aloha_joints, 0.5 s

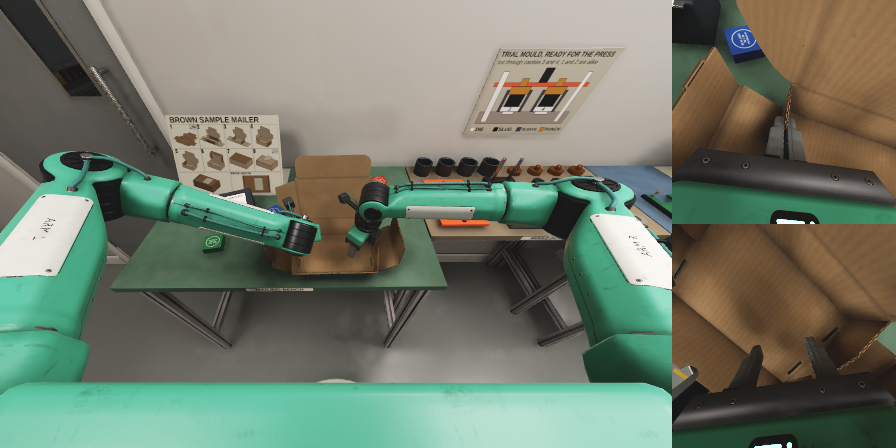R joints 82 31 -99 107 75 -71 24, 543 -65 55, 10 12 -99, 81 -59 1, 58. L joints 89 27 -117 114 36 -79 115, 591 113 55, 64 14 -75, 20 -98 0, 3. Torso joints 686. Base. Head 0 48. Camera 134 0 616, 67 0 -74, 0 -100 0
[1.559, 0.478, -2.050, 1.996, 0.627, -1.378, 2.007, 0.03, 1.434, 0.543, -1.734, 1.863, 1.312, -1.243, 0.427, 0.53, 0.686, 0.000, 0.000, 0.000, 0.000, 0.837]

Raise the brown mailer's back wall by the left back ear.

[1.552, 0.480, -2.049, 1.988, 0.640, -1.363, 2.002, 0.03, 1.522, 0.550, -1.706, 1.862, 1.474, -1.357, 0.066, 0.72, 0.687, 0.000, 0.000, 0.000, 0.001, 0.837]
